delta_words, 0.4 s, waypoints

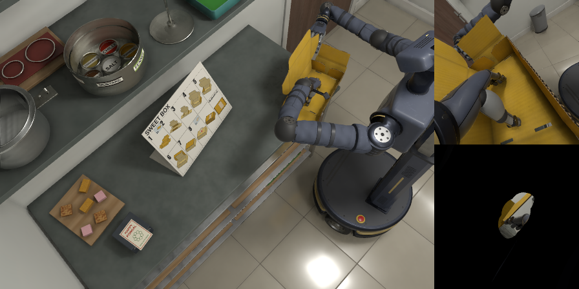R 360 1529 1288, -28 72 -63, -29 -69 -66, 50, tips 15 39 125, 29 103 125, 4 106 125, -13 107 121, -29 103 103. L 324 1556 1033, 4 100 1, -53 2 -85, 96, tips 15 9 123, 21 -105 124, 4 -106 125, -12 -106 122, -28 -104 102. Base. Camera 2392, -8 89 45, 100 9 0

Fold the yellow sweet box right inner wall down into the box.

R right 58 up 18 away 12 tipnear 7 cw 6 tipleft 3 close 1t500500500i500501500m500500500r500499500l500501499 L left 1 down 6 near 3 tipnear 1t502499500i500500500m499505502r500500500l500500500 B500500500
